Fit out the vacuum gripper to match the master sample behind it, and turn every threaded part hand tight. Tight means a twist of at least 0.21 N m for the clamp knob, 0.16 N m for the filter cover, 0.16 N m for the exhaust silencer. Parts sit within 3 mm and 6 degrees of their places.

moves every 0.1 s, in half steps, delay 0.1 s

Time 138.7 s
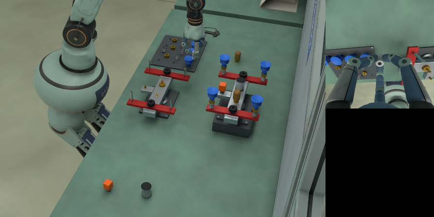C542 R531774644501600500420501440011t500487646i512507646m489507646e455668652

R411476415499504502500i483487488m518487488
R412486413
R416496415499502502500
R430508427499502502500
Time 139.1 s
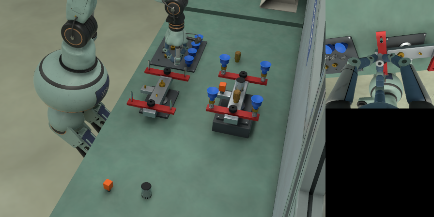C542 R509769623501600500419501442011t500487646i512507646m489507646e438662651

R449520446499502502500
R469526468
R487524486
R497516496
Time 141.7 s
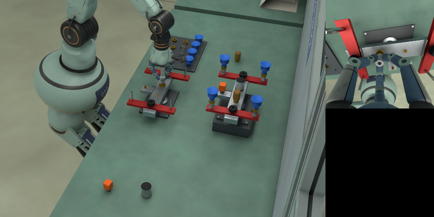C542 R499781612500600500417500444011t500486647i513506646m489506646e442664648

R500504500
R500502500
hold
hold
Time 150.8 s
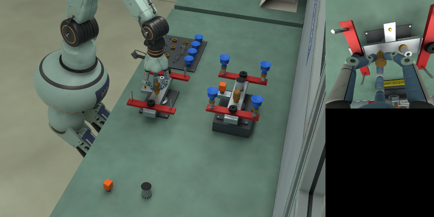C542 R494776595500600500583500555019t500484646i518509646m486509645e442664644

hold
R500500500
R498504499
R499506497
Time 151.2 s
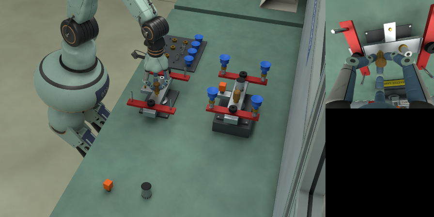C542 R494777595500600500583500555019t500484646i518509646m485509645e442664644

R499506497
R500506500
R500506500
R500506500i475488484
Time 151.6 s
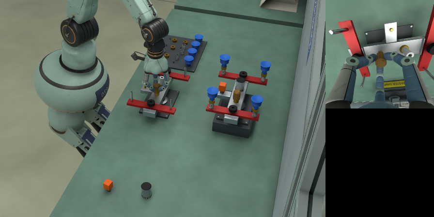C542 R494778595500600500583500555019t500484646i518509646m485509645e443665644

R500506500
hold
hold
R499500502500510500500
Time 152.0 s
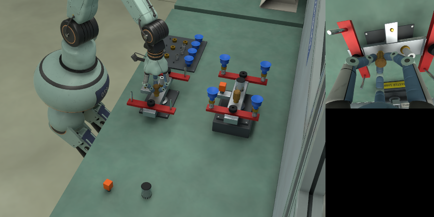C542 R494779595500600500583500555019t500484646i518509646m485509646e443665643

R499502502500526500500
R499502502500544500500
R499500502500560500500t501516491i475489484
R499500502500584500500
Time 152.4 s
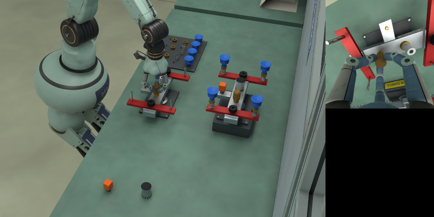C542 R494779595500600500596500527019t500484646i517509646m485509646e443665643

R501502503500604500500
R501500503501612498500
R501500503501612498500
R501500503500612500500
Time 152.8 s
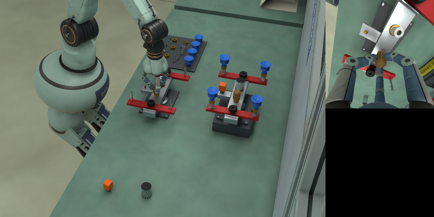C542 R494779595500600500585500448019t500484645i517510646m485509646e443665644

R504500502500616500500
R504500502500616500500
R502500501500612500500
R503500499500614500500
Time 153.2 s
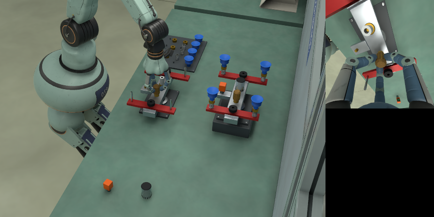C542 R494779596500600500515500401019t500484645i517510646m485509646e443665644

R503500499500614500500
R503500499501614498500
R504500497500616500500t501516492i474489485
R504500497500616500500
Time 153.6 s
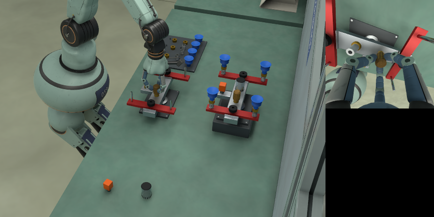C542 R494779596500600500434500425019t500484645i517510646m485509646e443665643

R501500498498614499500
R499500497498614499500
R499500497500616500500t501516492i474488484
R499500497500614500500
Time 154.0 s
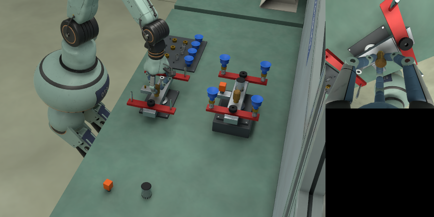C542 R495779595500600500400500492019t500484646i517510646m485509646e443665643

R499500497500604500500
R499500497500566500500
R498500499500522500500
Rt501515492m523491487
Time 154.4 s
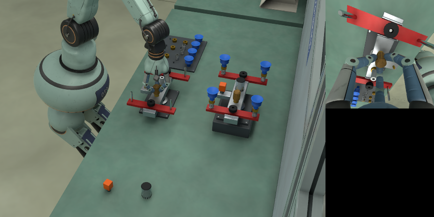C542 R495779595500600500414500552019t500484646i517510646m484509646e443665643

hold
Rt501512495i480491489m517493491
Rt500504498i493497497m506497497
R498500499500496500500t500499500i501500500m499500500
R500502500500494500500t500497500i503502500m498502500
R500502500500490500500t500495500i504502500m496503500
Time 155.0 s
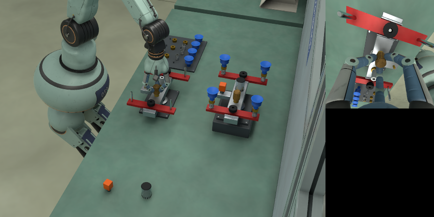C542 R495779595500600500414500550022t500483646i518511646m483509646e443665643

R500500500500472500500t500492500i506503500m495504500
R500500500500450500500i504502500
R500500500500424500500i501501501
R498500499500400500500
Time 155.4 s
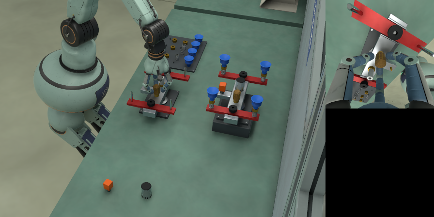C542 R495779595500600500403500524035t500475646i523513646m478513646e443665643

R497502501500388500500
R497502501500390500500
R500500500500390500500
R500500500500386500500
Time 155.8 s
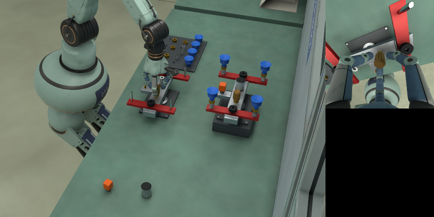C542 R494780595500600500412500453035t500474646i522513647m477513646e443665643

R500500500500388500500
R500500500500388500500
R500500500500390500500
R500500500500390500500
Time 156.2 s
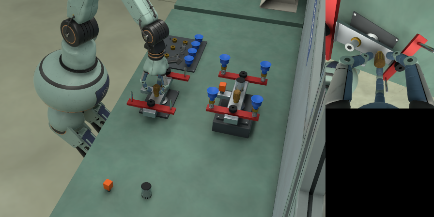C542 R494779595500600500488500401035t500474646i522513647m477513646e443665643

R500500500500386500500
R500500500500388500500
R500500500500388500500
R500500500500388500500
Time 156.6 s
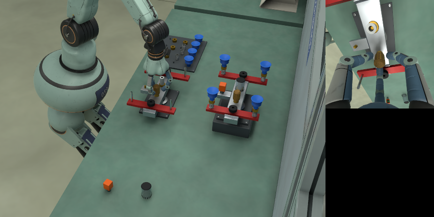C542 R494779595500600500568500426035t500474646i522513647m477513646e443665643

R500500500500388500500
R500500500500388500500
R500500500500388500500
R500500500500388500500
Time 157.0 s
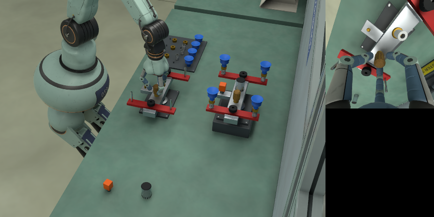C542 R494779595500600500600500493035t500474646i522513647m477513646e443665643

R500500500500386500500
R500500500500388500500
R500500500500390500500
R500500500498390499500
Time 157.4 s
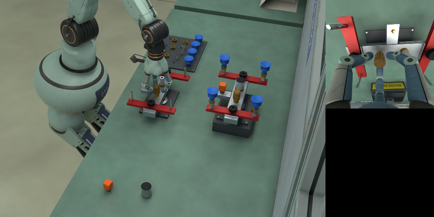C542 R494779595500600501563499578035t500474646i522513647m477513646e443665643

R500500500498388499500
R500500500499388502500
R500500500499388502500
R500500500500394500500
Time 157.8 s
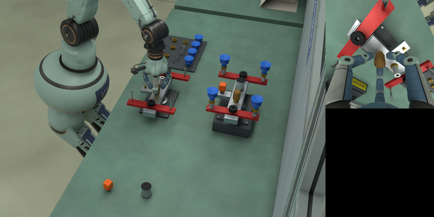C542 R494780595500600500482500598035t500474646i522513647m477513646e443665643

R500500500500436500500
hold
hold
hold
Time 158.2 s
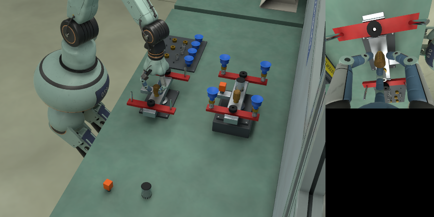C542 R494780595500600500445500584035t500474646i522513647m477513646e443665643

Rt500504501i495497500m503498501
hold
R500500500500502500500t500504500m504498500
Rt500506500i495497500m505497500
R500500500500504500500t500506500i495497500m505497500
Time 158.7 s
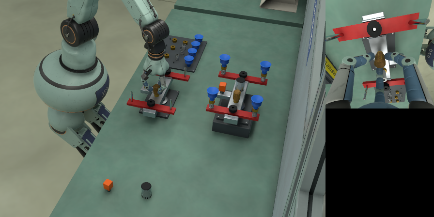C542 R494780595500600500446500584027t500478647i518511647m480512647e443665643

R500500500500506500500i499499500m505497500
R500500500500514500500t500502499i497498499m502499499
R500502500500530500500t500510495i486492492m512493493
R500502500500564500500t500517491i477487486m521487487
